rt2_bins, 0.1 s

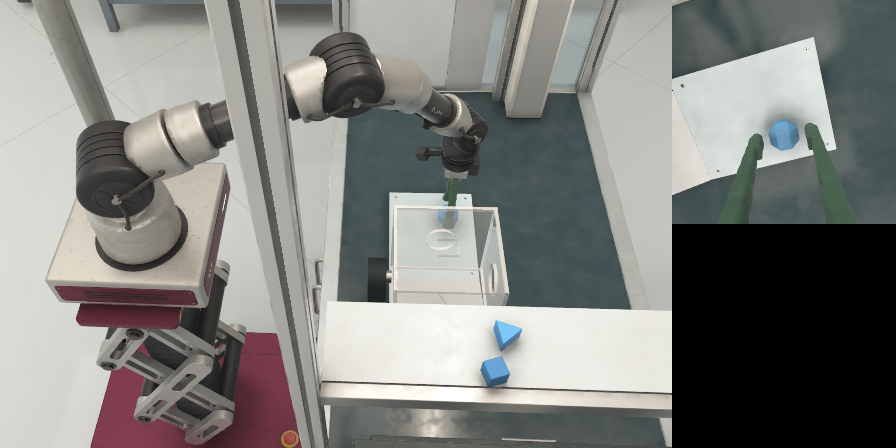R 633 241 61, -1 0 -100, 6 100 0, 64. Camera 464 -700 1232, -6 61 -79, 100 5 -3

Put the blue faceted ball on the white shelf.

0 128 128 124 128 128 128 86
